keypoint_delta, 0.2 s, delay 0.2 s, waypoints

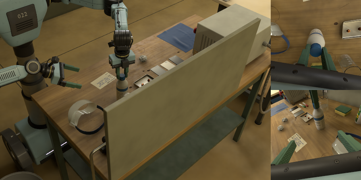R -251 942 1087, 87 44 20, 21 1 -98, 110. L -46 948 1114, -1 100 -1, 91 2 41, 28. Camera 1108, 1 68 73, 100 -2 0

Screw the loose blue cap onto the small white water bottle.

R500500501501501498500499498 L501500501473500488525500511
